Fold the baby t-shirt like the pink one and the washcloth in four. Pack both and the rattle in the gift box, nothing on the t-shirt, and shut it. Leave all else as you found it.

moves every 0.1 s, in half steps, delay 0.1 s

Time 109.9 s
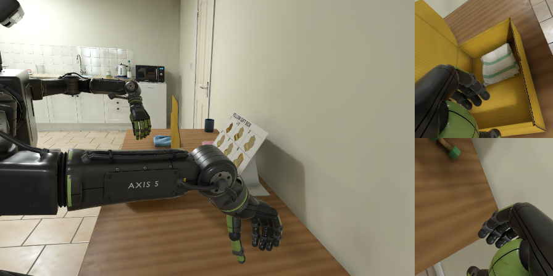C518 R526593359516598486566500575041t515519624i521575625m504575626r488575622l472578610e432539311 L419590529500600500447500585042t515482624i521424626m504425626r488424622l472422609e337540549

B528521555
B523516544
B516511531
B508505516
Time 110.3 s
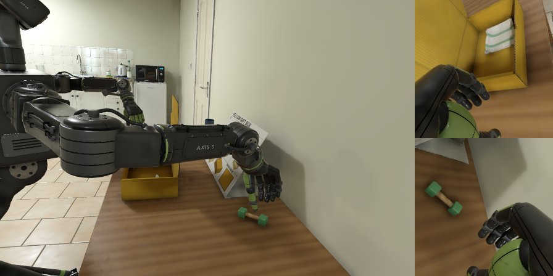C518 R538593400518598488553501585041t515519624i521575625m504575626r488575622l472578610e454539341 L406590552500600500434500576042t515482624i521424626m504425626r488424622l472422609e320540559

hold
hold
hold
hold
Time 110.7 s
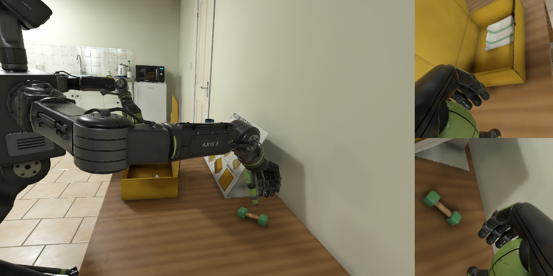C518 R539593403518598489552500585041t515519624i521575625m504575626r488575622l472578610e457539346 L404590553500600500433500574042t515482624i521424626m504425626r488424622l472422609e317540561

hold
hold
hold
hold
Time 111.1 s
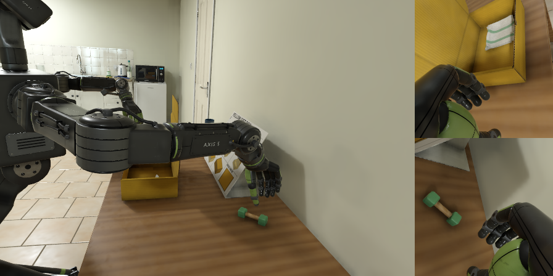C518 R539594404518598489552500585041t515519624i521575625m504575626r488575622l472578610e457539347 L405590554500600500433500575042t515482624i521424626m504425626r488424622l472422609e318540561

hold
R501498504t500499500i500501500m500502499r500501500l500501500
R511508528t500496500i500504500m500505499r500505500l500504500
R523520557500502500500
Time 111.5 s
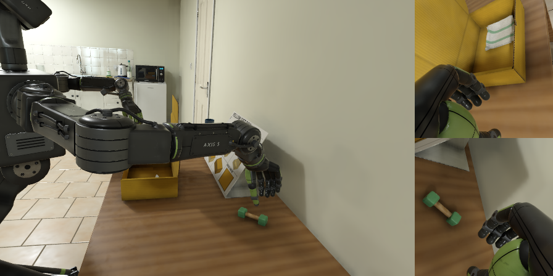C518 R539594405518598489552500585042t515518624i521576625m504575625r488576622l472578610e457539347 L405590553500600500433500574042t515482624i521424626m504425626r488424622l472422609e318540561

R533532578r500503500
R536540583500502500500t500498500
R535554573
R529566556499502498500
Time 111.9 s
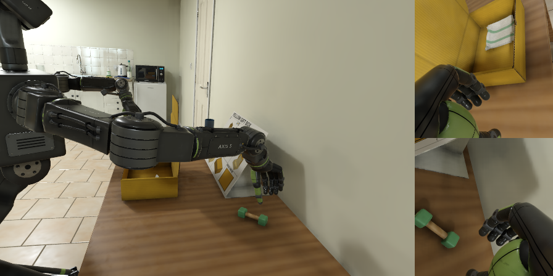C518 R547602421517598489553501585050t515515624i521579625m504580625r488580622l472582610e466542359 L405590554500600500433500575042t515482624i521424626m504425626r488424622l472422609e318540561

R516564530
R505554510
R500530500
hold
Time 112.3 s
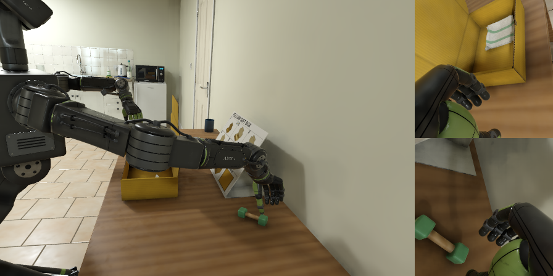C518 R550615427517598488554501584050t515514624i521579625m504580625r488580622l472582610e471548369 L405590554500600500433500575042t515482624i521424626m504425626r488424622l472422609e318540561

hold
hold
R497526497
R497552495
R497554497e503520518
